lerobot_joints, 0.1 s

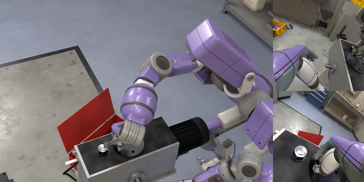R joints 156 -2 -113 56 101 -114 149, 653 -44 641, 0 1 -100, -16 -99 -1, 13, tips 15 33 124, 23 61 125, 6 61 125, -10 40 66. L joints 59 71 11 144 80 -75 96, 489 177 676, 7 -74 -66, -91 -33 27, 96, tips 15 12 123, 21 -106 124, 4 -106 125, -13 -107 122. Torso joints 4. Camera 959 648 1690, -33 -62 -71, -90 43 4
{"right_j1.pos": 156.4, "right_j2.pos": -2.5, "right_j3.pos": -113.4, "right_j4.pos": 56.2, "right_j5.pos": 101.4, "right_j6.pos": -113.9, "right_j7.pos": 149.4, "right_grip.pos": 14, "right_thumb_x.pos": 15.1, "right_thumb_y.pos": 32.9, "right_thumb_z.pos": 124.1, "right_index_x.pos": 23.4, "right_index_y.pos": 61.4, "right_index_z.pos": 125.1, "right_middle_x.pos": 6.0, "right_middle_y.pos": 60.8, "right_middle_z.pos": 125.1, "right_ring_x.pos": -9.8, "right_ring_y.pos": 40.3, "right_ring_z.pos": 65.8, "left_j1.pos": 58.5, "left_j2.pos": 71.2, "left_j3.pos": 10.7, "left_j4.pos": 144.1, "left_j5.pos": 80.5, "left_j6.pos": -74.6, "left_j7.pos": 95.5, "left_grip.pos": 100, "left_thumb_x.pos": 15.0, "left_thumb_y.pos": 12.0, "left_thumb_z.pos": 123.1, "left_index_x.pos": 21.1, "left_index_y.pos": -105.6, "left_index_z.pos": 124.2, "left_middle_x.pos": 3.9, "left_middle_y.pos": -106.2, "left_middle_z.pos": 125.3, "left_ring_x.pos": -12.6, "left_ring_y.pos": -106.9, "left_ring_z.pos": 121.5, "t1.pos": 4.5}

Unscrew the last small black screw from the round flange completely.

{"right_j1.pos": 159.3, "right_j2.pos": 3.3, "right_j3.pos": -112.3, "right_j4.pos": 71.4, "right_j5.pos": 94.1, "right_j6.pos": -106.7, "right_j7.pos": 138.7, "right_grip.pos": 8, "right_thumb_x.pos": 15.1, "right_thumb_y.pos": 35.9, "right_thumb_z.pos": 124.1, "right_index_x.pos": 23.4, "right_index_y.pos": 57.4, "right_index_z.pos": 125.1, "right_middle_x.pos": 6.0, "right_middle_y.pos": 57.8, "right_middle_z.pos": 125.0, "right_ring_x.pos": -9.8, "right_ring_y.pos": 40.3, "right_ring_z.pos": 65.9, "left_j1.pos": 58.6, "left_j2.pos": 71.3, "left_j3.pos": 10.6, "left_j4.pos": 144.1, "left_j5.pos": 80.4, "left_j6.pos": -74.6, "left_j7.pos": 95.6, "left_grip.pos": 100, "left_thumb_x.pos": 15.0, "left_thumb_y.pos": 11.9, "left_thumb_z.pos": 123.1, "left_index_x.pos": 21.1, "left_index_y.pos": -105.6, "left_index_z.pos": 124.2, "left_middle_x.pos": 3.9, "left_middle_y.pos": -106.2, "left_middle_z.pos": 125.3, "left_ring_x.pos": -12.6, "left_ring_y.pos": -106.9, "left_ring_z.pos": 121.5, "t1.pos": 4.5}
